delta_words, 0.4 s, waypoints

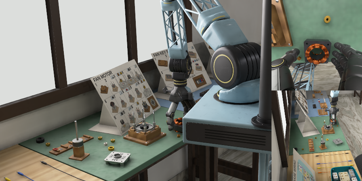R 174 682 1746, 0 100 0, 72 1 69, 111, tips 0 -70 176, 30 65 178, 0 64 178, -30 65 178. Base. Camera 1524, -2 29 96, 100 6 0

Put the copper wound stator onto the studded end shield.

R down 2 tipaway 0 close 2t500503500i500499500m500501500r500499500 B500500500
